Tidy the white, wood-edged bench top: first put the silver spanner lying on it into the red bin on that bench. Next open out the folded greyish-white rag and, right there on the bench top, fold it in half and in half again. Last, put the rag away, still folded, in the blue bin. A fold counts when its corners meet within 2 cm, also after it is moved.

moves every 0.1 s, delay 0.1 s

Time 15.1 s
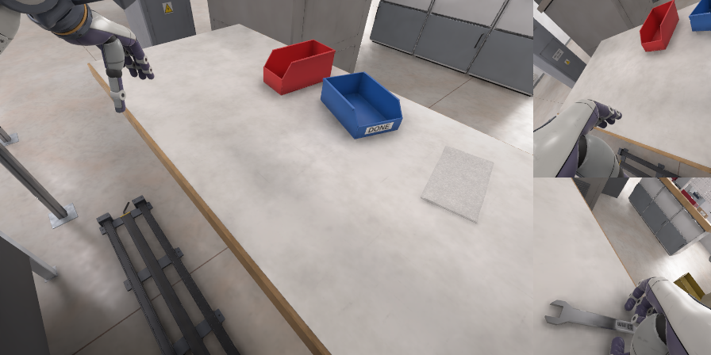C547 R700625333501600500531500595024t516520606i516574608m506544574r490540566l479539560e638568252 L441562359500600500491500400096t515512623i521394624m504394625r487393622l472396602e382559294

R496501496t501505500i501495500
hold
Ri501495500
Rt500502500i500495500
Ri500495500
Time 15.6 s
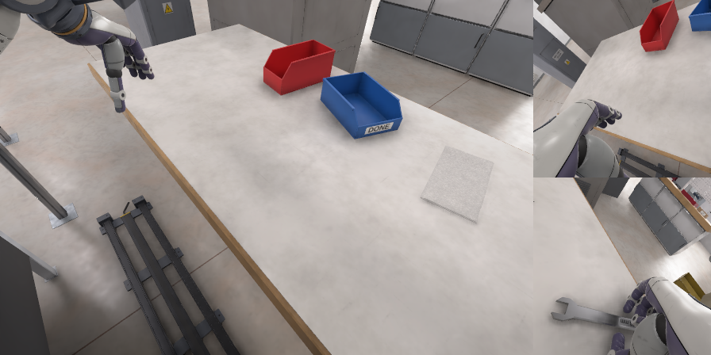C547 R699625332501600500531500595017t517525606i517569607m506544574r490540566l479539560e638568249 L441562359500600500491500400096t515512623i521394624m504394625r487393622l472396602e382559294

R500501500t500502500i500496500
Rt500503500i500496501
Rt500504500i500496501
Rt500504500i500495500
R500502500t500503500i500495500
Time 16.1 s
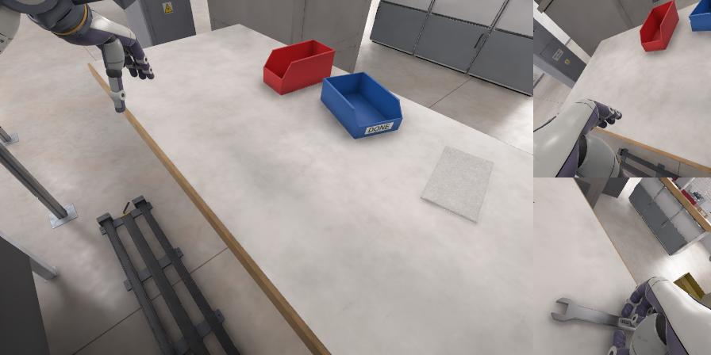C547 R699625332501600500531500595009t517529607i518562608m506544574r490540566l479539560e639568249 L441562359500600500491500400096t515512623i521394624m504394625r487393622l472396602e382559294

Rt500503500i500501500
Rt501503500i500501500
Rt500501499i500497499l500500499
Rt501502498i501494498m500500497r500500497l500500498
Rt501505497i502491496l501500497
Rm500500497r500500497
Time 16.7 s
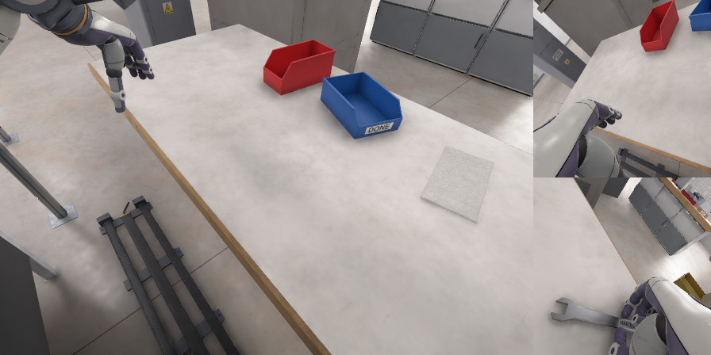C547 R699625332501600500531500595006t518531606i518560607m506544573r490540564l479539558e638568249 L441562359500600500491500400096t515512623i521394624m504394625r487393622l472396602e382559294

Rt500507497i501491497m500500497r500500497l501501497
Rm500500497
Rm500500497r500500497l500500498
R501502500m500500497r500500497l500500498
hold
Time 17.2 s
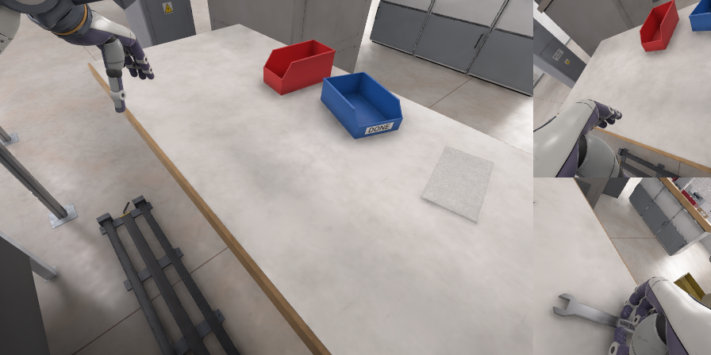C547 R699625332501600500531500595005t518532607i518560608m506544568r491540560l479540555e639568249 L441562359500600500491500400096t515512623i521394624m504394625r487393622l472396602e382559294

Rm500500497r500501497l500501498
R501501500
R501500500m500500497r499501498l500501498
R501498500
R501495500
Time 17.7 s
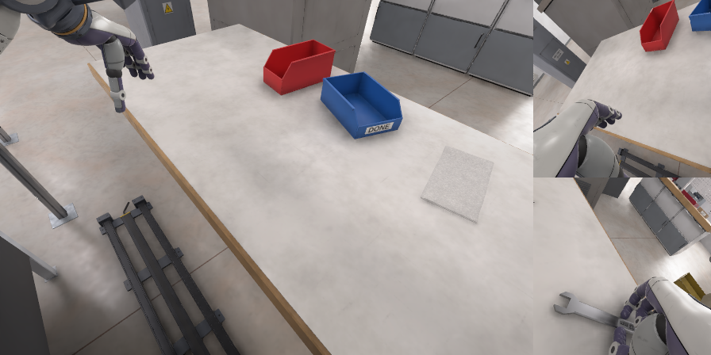C547 R699625332501600500531500595004t518532607i518559608m506544564r490541557l479541552e638568249 L441562359500600500491500400096t515512623i521394624m504394625r487393622l472396602e382559294

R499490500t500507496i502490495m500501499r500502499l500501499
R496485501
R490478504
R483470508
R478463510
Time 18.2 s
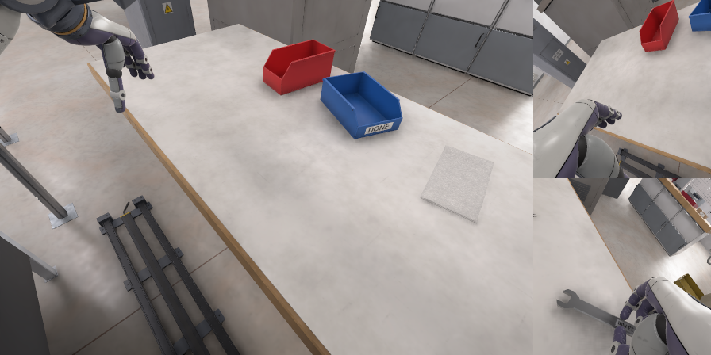C547 R696618333501600500531500595004t518533607i518558608m506545562r490543556l478542550e639566247 L441562359500600500491500400096t515512623i521394624m504394625r487393622l472396602e382559294

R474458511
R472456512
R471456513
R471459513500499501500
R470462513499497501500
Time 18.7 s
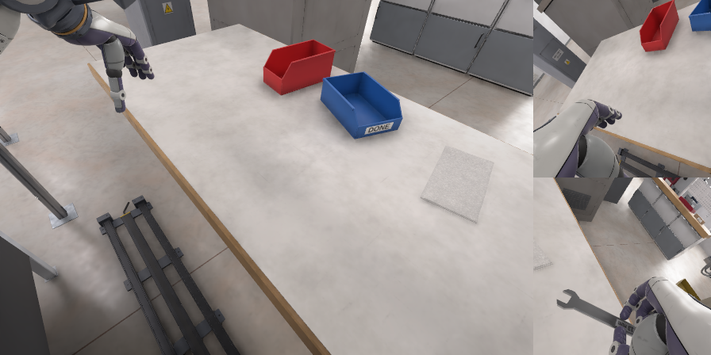C547 R683596340501600500531500595004t518533607i518558608m506545562r490543556l478542550e641560243 L441562359500600500491500400096t515512623i521394624m504394625r487393622l472396602e382559294

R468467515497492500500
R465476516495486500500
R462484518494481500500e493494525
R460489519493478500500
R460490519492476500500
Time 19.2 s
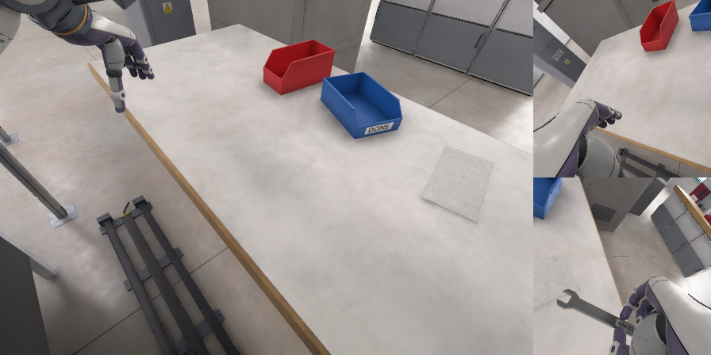C547 R665583348502600493509507599004t518533607i518558608m506545562r490543556l478542550e639558252 L441563359500600500491500400096t515512623i521394624m504394625r487393622l472396602e382559294

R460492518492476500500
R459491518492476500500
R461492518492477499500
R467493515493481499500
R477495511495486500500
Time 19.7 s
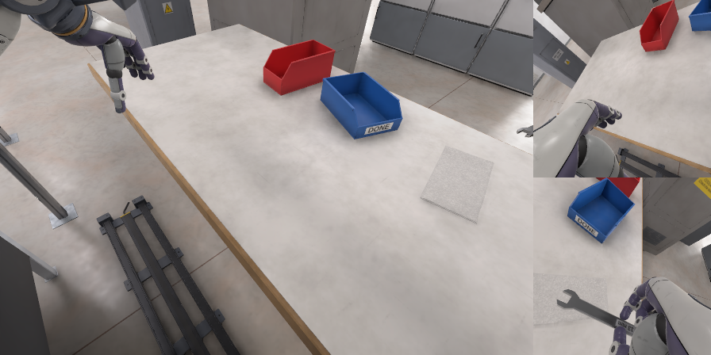C547 R644579357508598481468521592004t518533607i518558608m506545562r490543556l478542550e631554270 L441563359500600500491500400096t515512623i521394624m504394625r487393622l472396602e382559294

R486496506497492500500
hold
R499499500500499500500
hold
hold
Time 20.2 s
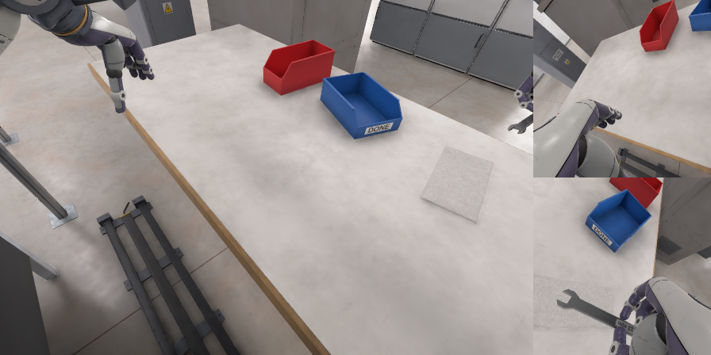C547 R640577359510597478458524588004t518533607i518558608m506545562r490543556l478542550e626552277 L441563359500600500491500400096t515512623i521394624m504394625r487393622l472396602e382559294

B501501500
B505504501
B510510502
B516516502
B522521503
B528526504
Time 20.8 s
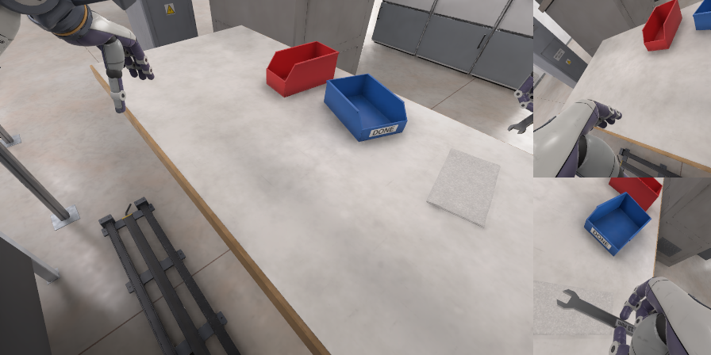C547 R639578359510597478458524588004t518533607i518558608m506545562r490543556l478542550e626552278 L441562359500600500491500400096t515512623i521394624m504394625r487393622l472396602e381559294

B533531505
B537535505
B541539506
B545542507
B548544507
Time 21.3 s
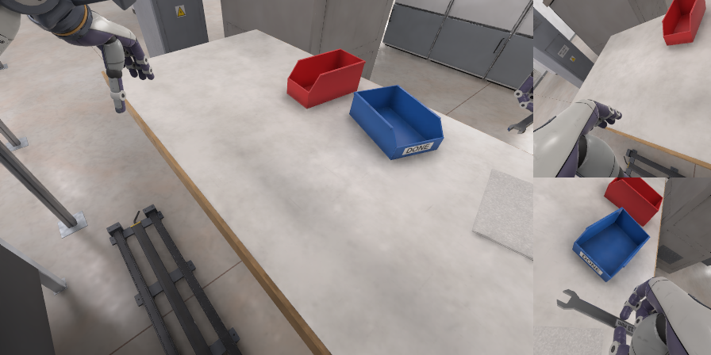C547 R639578359510597478458524588004t518533607i518558608m506545562r490543556l478542550e626552277 L441562359500600500491500400096t515512623i521394624m504394625r487393622l472396602e382559294

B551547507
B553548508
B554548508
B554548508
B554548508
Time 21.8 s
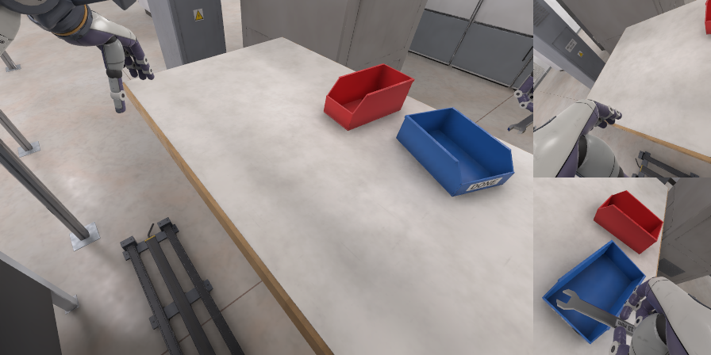C547 R640577359510597478458524588004t518533607i518558608m506545562r490543556l478542550e626552277 L441563359500600500491500400096t515512623i521394624m504394625r487393622l472396602e382559293

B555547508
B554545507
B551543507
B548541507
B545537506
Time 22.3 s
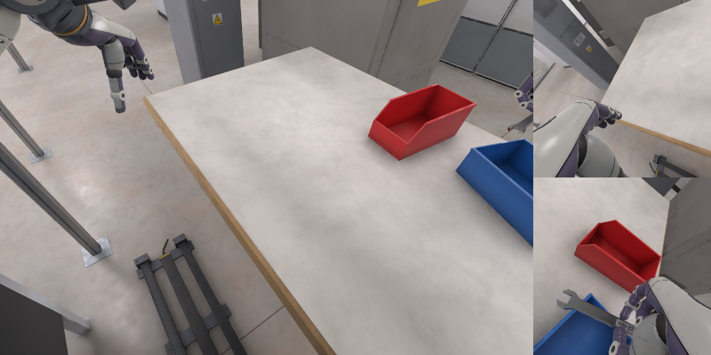C547 R640578359510597478458525588004t518533607i518558608m506545562r490543556l478542550e626552276 L441563359500600500491500400096t515512623i521394624m504394625r487393622l472396602e382559293

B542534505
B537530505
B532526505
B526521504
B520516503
